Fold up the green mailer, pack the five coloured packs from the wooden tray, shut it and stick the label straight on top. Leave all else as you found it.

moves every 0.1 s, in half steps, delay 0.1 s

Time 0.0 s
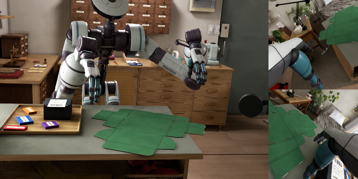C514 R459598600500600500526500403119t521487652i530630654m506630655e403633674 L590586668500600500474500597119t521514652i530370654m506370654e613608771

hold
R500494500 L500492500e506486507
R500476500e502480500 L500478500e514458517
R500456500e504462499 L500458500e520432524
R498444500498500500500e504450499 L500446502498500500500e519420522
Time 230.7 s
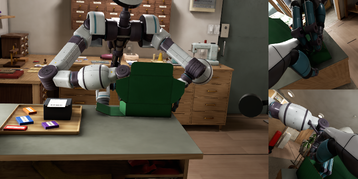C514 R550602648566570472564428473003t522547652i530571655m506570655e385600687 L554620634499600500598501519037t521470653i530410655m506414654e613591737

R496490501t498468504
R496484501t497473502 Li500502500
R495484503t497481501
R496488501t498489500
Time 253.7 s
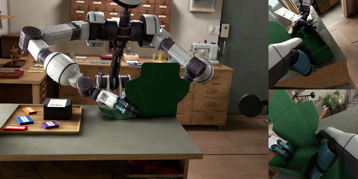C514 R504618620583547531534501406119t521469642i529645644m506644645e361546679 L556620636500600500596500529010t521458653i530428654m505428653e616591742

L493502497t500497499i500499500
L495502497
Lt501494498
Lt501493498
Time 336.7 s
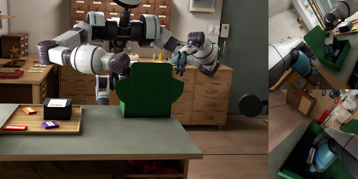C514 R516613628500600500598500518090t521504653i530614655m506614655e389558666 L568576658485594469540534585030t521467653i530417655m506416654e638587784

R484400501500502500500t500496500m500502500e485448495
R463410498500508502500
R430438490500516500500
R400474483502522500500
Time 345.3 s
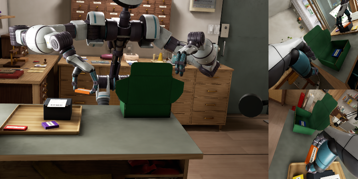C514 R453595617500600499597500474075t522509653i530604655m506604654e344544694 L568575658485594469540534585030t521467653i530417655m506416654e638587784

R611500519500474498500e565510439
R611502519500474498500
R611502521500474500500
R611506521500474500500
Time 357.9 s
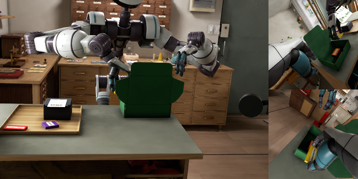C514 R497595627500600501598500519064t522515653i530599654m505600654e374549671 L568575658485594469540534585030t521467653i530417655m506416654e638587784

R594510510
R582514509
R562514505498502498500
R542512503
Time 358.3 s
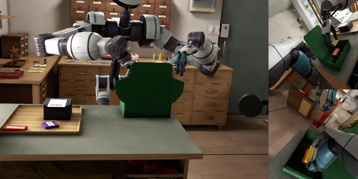C514 R515598629500600500598500518064t522515653i530599654m505600654e387551665 L569576658485594469540534585030t521467653i530417655m506416654e638587784

R521506502
R506504501500500500500
hold
R498500500
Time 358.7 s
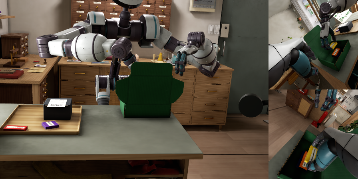C514 R517599629500600500598500518064t522515653i530599654m505600654e390552665 L568575658485594469540534585030t521467653i530417655m506416654e638587784

R500502500
R498518498
R497538497e498510502
R497556497
R502560498500500498500
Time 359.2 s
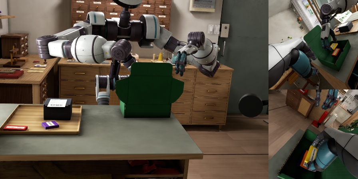C514 R517604629500600500598500518064t522515653i530599654m505600654e389554665 L568575659485594469540534585030t521467653i530417655m506416654e638587784

R500554500
R500538500
R500518498
R500506500
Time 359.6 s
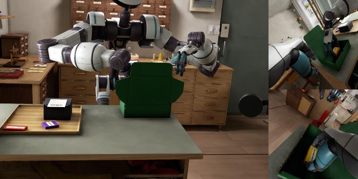C514 R517614628500600500598500518064t522515653i530599654m505600654e389559666 L568575658485594469540534585030t521467653i530417655m506416654e638587784

hold
hold
hold
Rt501510499i499494500m501497500
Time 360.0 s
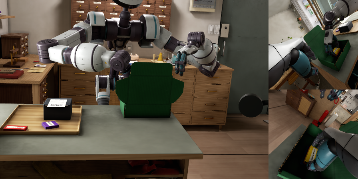C514 R517613628500600500598500518060t522518653i530598654m505599654e389558666 L568575659485594469540534585030t521467653i530417655m506416654e638587784

Rt501500500i500499500m501500500
R498508500t500493500i500502500m500502500
Ri500503500m499502500
Rt500493501m499503500
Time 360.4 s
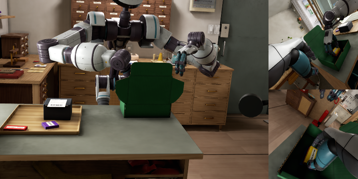C514 R517613628500600500598500518057t522521653i530598654m506599654e390558666 L569575659485594469540534585030t521467653i530417655m506416654e638587784

Rt500494501i500503500
Rt500492501i500504500m500504500
Rt500490500i500506500m500506500
Ri500505500
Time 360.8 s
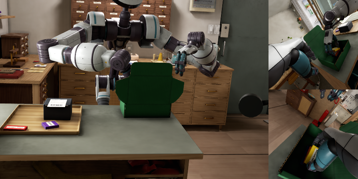C514 R517613628500600500598500518069t521512653i530602654m505602654e389558666 L568575659485594469540534585030t521467653i530417655m506416654e638587784

Rt501494499
Rt500499500
Rt500502500
R500496500t500503500
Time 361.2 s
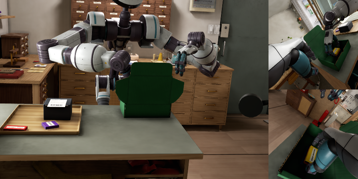C514 R517614628500600500598500518079t521507653i530606654m505607654e389559666 L568575658485594469540534585030t521467653i530417655m506416654e638587784

R500480500t500503500
R500458498e499476496
R498432500e495464495
R493414504500504500500e489456496
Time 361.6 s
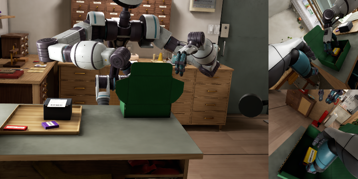C514 R517606628501600500598500518077t522509653i530606654m505607654e389555665 L568575658485594469540534585030t521467653i530417655m506416654e638587784

R477428505500516502500
R462448502500528500500
R451478498500536500500
R448488495500538500500
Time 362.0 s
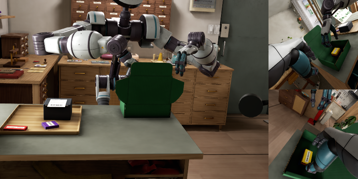C514 R510595629500600499600500501077t522509653i530606654m505607654e380548668 L569576659485594469540534585030t521467653i530417655m506416654e638587784

R448498495502538500500
R450500494502538500500
R450502494500536500500e445488530
R449502492498536500500e449484529
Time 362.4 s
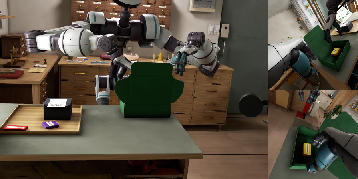C514 R500594628500600500597500474077t522509653i530606654m505607654e369546674 L569576658485594469540534585030t521467653i530417655m506416654e638587784

R448500495500538500500e453484529
R448500497500538500500
R450498496500538500500
R452498494500536500500
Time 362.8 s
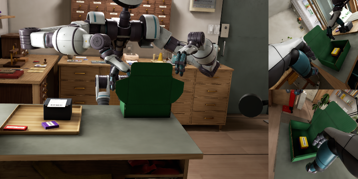C514 R489594627500600500586500449077t522509653i530606654m505607654e359544680 L568575658485594469540534585030t521467653i530417655m506416654e638587784

R451498492500536500500
R449500492500536502500
R448500495500538502500
R448500497500538500500
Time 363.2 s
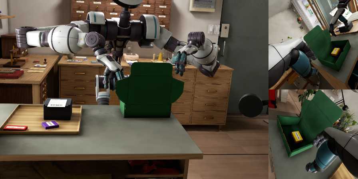C514 R478594625500600501570500428077t522509653i530606654m505607654e352543686 L568575658485594469540534585030t521467653i530417655m506416654e638587784

R448500495498538500500e472492524
R447500493498538502500e476490522
R450500494500536502500
R450502494500536500500
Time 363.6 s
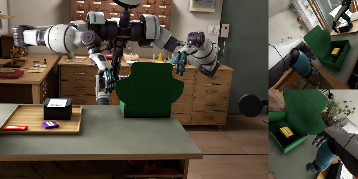C514 R468594624500600500548500412077t522509653i530606654m505607654e347542691 L568575658485594469540534585030t521467653i530417655m506416654e638587784

R450502494500538500500
R450500494500538502500
R449500492500538502500
R451502490500536502500
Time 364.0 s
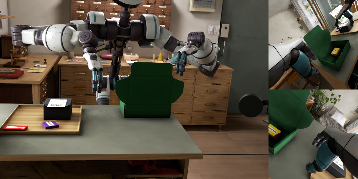C514 R457594623501600500522500403077t522509653i530606654m505607654e343542694 L568575658485594469540534585030t521467653i530417655m506416654e638587784

R452500486500536502500
R451500482500538502500e497492503
R452500478500538502500
R453500471500538502500
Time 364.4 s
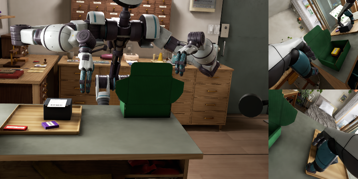C514 R447594619501600500496500400077t522509653i530606654m505607654e342541696 L568575658485594469540534585030t521467653i530417655m506416654e638587784

R455500463500536502500
R457500452500536502500
R462500439500538502500
R466500426500538502500e532500467
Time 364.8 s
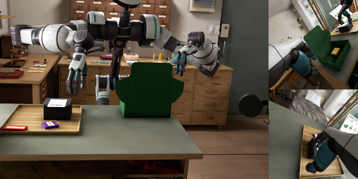C514 R438594610501600501469501405077t522509653i530606654m505607654e345542693 L568575659485594469540534585030t521467653i530417655m506416654e638587784

R467500415498538502500e539498461
R466498409498538502500
R465498405498538500500
R463500402498536500500
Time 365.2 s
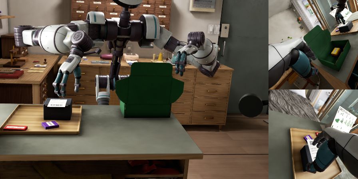C514 R431594592501600501445501417077t522509653i530606654m505607654e353543685 L569575658485594469540534585030t521467653i530417655m506416654e638587784

R462502398498536502500
R464502399498536502500e567498449
R469500404498536502500e568496453
R472498416498532502500e565496457
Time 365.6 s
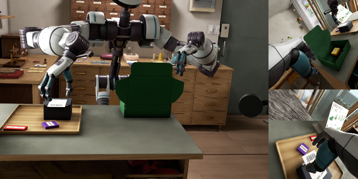C514 R423594572501600501425501434077t522509653i530606654m505607654e365543676 L568576658486594469540534585030t521467653i530417655m506416654e638587783

R480496435498526500500e553496468
R484498454498518500500
R493498475
R496500493498502502500
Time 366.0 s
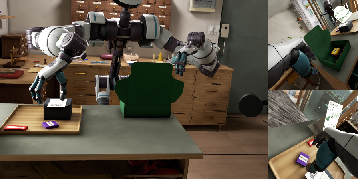C514 R419594561501600501417502445077t522509653i530606654m505607654e374542671 L569576658485594469540534585030t521467653i530417655m506416654e638587784

hold
hold
R502518498
R501536496
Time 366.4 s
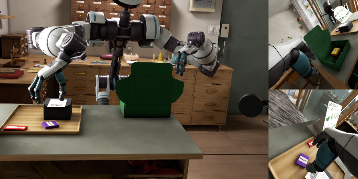C514 R419595561500600501417501445077t522509653i530606654m505607654e374543670 L568575659485594469540534585030t521467653i530417655m506416654e638587784

R501558496
R499566496498500500500
R500574498
R497572497e503524503
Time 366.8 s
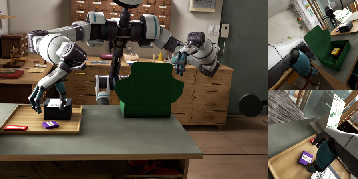C514 R419608561500600500417500445077t522509653i530606654m505607654e375549671 L568576658485594469540534585030t521467653i530417655m506416654e638587784

R498566498
R498554498
R500542500
R500528500
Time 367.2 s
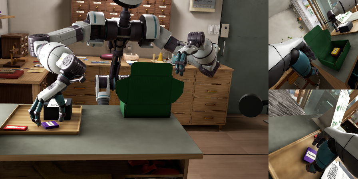C514 R419619560500600500417500445077t522509653i530606654m505607654e376553671 L568576658485594469540534585030t521467653i530417655m506416654e638587784

R500514500
hold
Rm501500501
hold
Rt500502500i500497500m501498500
Rt500506500i500494500m500495500
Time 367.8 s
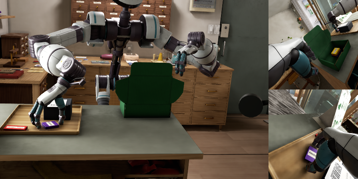C514 R419621560500600500417500445076t522509653i530606654m506606654e376554671 L568575659485594469540534585030t521467653i530417655m506416654e638587784

R500504500
Ri500494500m500495500
Rt500505500i500495500m500495500
Rt500505500i500495500m500495500
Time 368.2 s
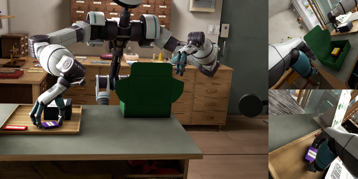C514 R419621560500600500417500445066t522514653i530599654m506601654e376554671 L569575659485594469540534585030t521467653i530417655m506416654e638587784

Ri500495500m500495500
R500504500t500505500i500495500m500496500
Rm500496500
Rt500505500i500496500m500496500
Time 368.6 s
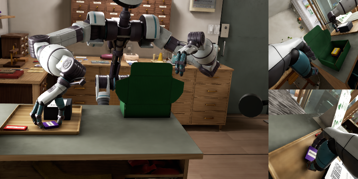C514 R419621560500600500417500445057t521517653i529595654m506595654e376554671 L569575659485594469540534585030t521467653i530417655m506416654e638587784

Rt500500501i500496500m500496500
Rt500501500i501500500m500501500
Rt500507500i500497500m500499500
R500502500t501513498i500495499m500498499
R500486500t501515498i500492499m500496499
R500468502i500491499
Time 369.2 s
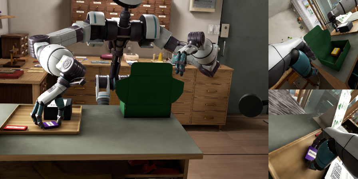C514 R419620560500600500417500445053t522520653i530594654m506594654e376554671 L569576658485594469540534585030t521467653i530417655m506416654e638587784

R500448502t500514498i500489498m500493499
R498442502e492472500
R498448500e494472499
R500464500t501515498m500495499
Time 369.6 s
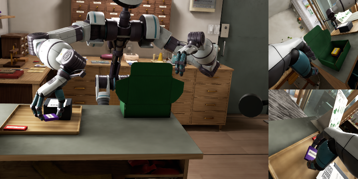C514 R419609560500600500417500445053t521520653i530593654m506593654e375549671 L568575659485594469540534585030t521467653i530417655m506416654e638587784

R502482500
hold
hold
hold
R500486500500492500500
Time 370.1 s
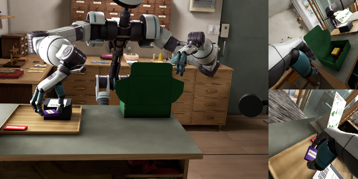C514 R419607560500600500417500445053t521520653i530593654m506593654e375548671 L568576658485594469540534585030t521467653i530417655m506416654e638587784

R502470500500484500500
R503450503500474500500
R511442512500468500500
R524448534500464500500
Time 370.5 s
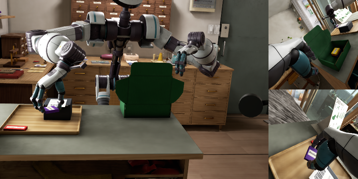C514 R420600561500600500425500434053t521520653i530593654m506593654e370545673 L569576658485594469540534585030t521467653i530417655m506416654e638587784

R545466558500462498500e451482529
R560486577500464498500e455490528
R568496588502464500500e461496527
R571502593502464500500e465502526
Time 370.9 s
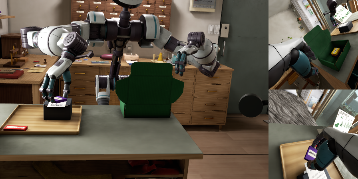C514 R429594573500600499444499417053t521520653i530593654m506593654e361543679 L568575659485594469540534585030t521467653i530417655m506416654e638587784

R571502593502464500500e470502523
R570504596502466498500e470498523
R570504596503464497500
R569504594504464499500
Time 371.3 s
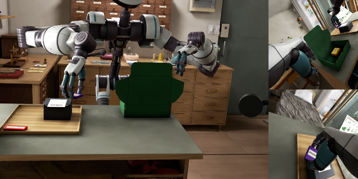C514 R444594592500600499467499406053t521520653i530593654m506593654e355542683 L568576658485594469540534585030t521467653i530417655m506416654e638587784

R570504589504464499500
R565504576502464500500
R560504561502462498500
R553502546502462498500e497494503
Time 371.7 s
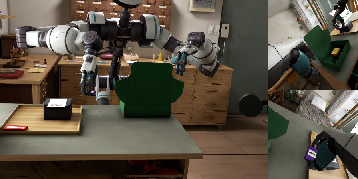C514 R457594609499600499492499400053t521520653i530593654m506593654e354544685 L569575658485594469540534585030t521467653i530417655m506416654e638587784

R546502535502462500500
R543500528502460500500
R544502525502460498500
R541502520502462498500
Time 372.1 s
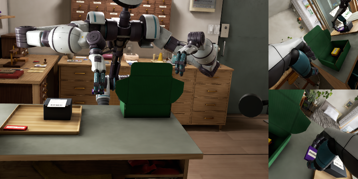C514 R467595616499600499520500402053t521520653i530593654m506593654e353543685 L568575658485594469540534585030t521467653i530417655m506416654e638587784

R539504518502462498500
R538502514502462500500
R537502510502462500500
R535500509500462498500e507496494
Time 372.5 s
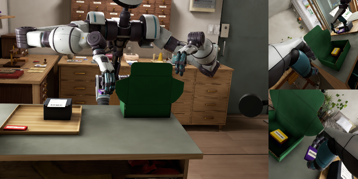C514 R475595620499600500546500411053t521520653i530593654m506593654e355544684 L568575658485594469540534585030t521467653i530417655m506416654e638587784

R533500509500462498500e505494495
R533498509500462498500
R534500507502462498500
R534500507502462498500
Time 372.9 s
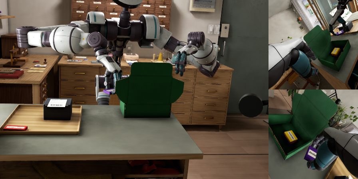C514 R482595622499600499568500427053t521520653i530593654m506593654e357543682 L568575659485594469540534585030t521467653i530417655m506416654e638587784

R534502507502462500500
R532502507500462500500
R535500509500462500500
R534500507500462500500e525502482
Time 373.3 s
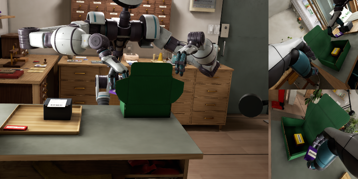C514 R489595624499600499586500448053t521520653i530593654m506593654e361544679 L568575658485594469540534585030t521467653i530417655m506416654e638587784

R536500507502462500500e530500479
R534500507502462500500e532502479
R532502507502462500500e534506478
R532502507500462498500
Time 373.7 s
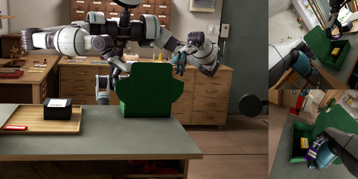C514 R496595625499600500596501474053t521520653i530593654m506593654e368545674 L568576658485594469540534585030t521467653i530417655m506416654e638587784

R534500507500462498500
R537502508500462500500
R542504507500462502500
R553510509500464502500
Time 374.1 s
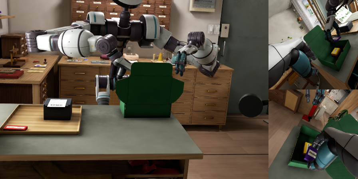C514 R503596627500600499600500501053t521520653i530593654m506593654e377548670 L568575658485594469540534585030t521467653i530417655m506416654e638587783

R561514509502470500500e565510472
R555514507502482500500
R542512503
R523510501
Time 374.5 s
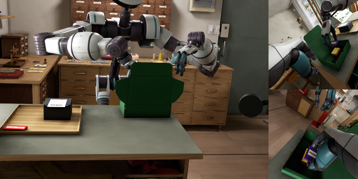C514 R515598628500600500598500519053t521520653i530593654m506593654e388550665 L569576658485594469540534585030t521467653i530417655m506416654e638587784

hold
hold
hold
R500518500
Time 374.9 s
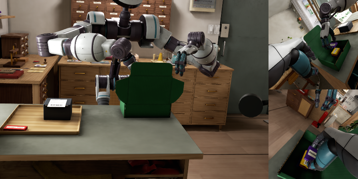C514 R516599628500600500598500519053t521520653i530593654m506593654e389550665 L568575658485594469540534585030t521467653i530417655m506416654e638587784

R504538499
R503552497
R502548498498500500500
R500538500
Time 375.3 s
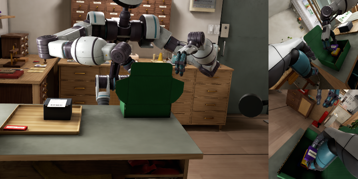C514 R517607628500600500598500519053t521520653i530593654m506593654e390555665 L569576658485594469540534585030t521467653i530417655m506416654e638587784

R500526502e497506503
hold
R498504500
hold
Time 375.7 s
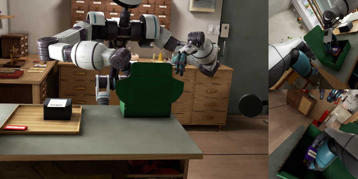C514 R517611628500600499598500519053t521520653i530593654m506593654e390555665 L568575658485594469540534585030t521467653i530417655m506416654e638587784

hold
Rt502511499i499493499m501496499
Rt501504500i500498500m500499500
Rt500499500i500501500m500501500
hold
